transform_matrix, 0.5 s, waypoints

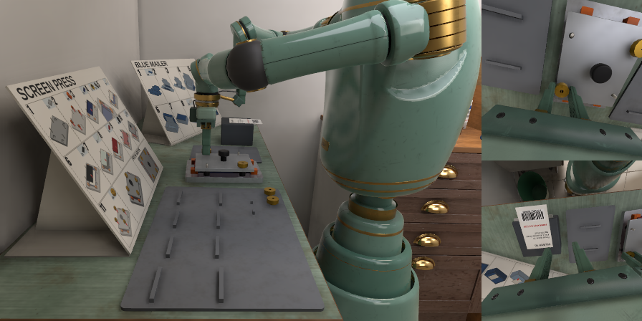R 361 -299 162, 0 0 -100, -13 99 0, 40. L 461 -74 54, 0 0 -100, 1 100 0, 26. Base. Camera 429 877 334, -6 -95 -31, -100 5 5
right matrix: -0.991 -0.134 -0.003 0.361 -0.134 0.991 -0.002 -0.299 0.003 -0.001 -1.000 0.162; gripper: 0.040
left matrix: -1.000 0.009 -0.005 0.461 0.009 1.000 -0.001 -0.074 0.005 -0.001 -1.000 0.054; gripper: 0.026
base: 0.000 0.000 0.000

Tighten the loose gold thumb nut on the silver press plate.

right matrix: -0.992 -0.128 -0.001 0.361 -0.128 0.992 -0.003 -0.299 0.002 -0.003 -1.000 0.162
left matrix: -0.481 0.877 -0.001 0.461 0.877 0.481 0.001 -0.074 0.002 -0.001 -1.000 0.054; gripper: 0.023
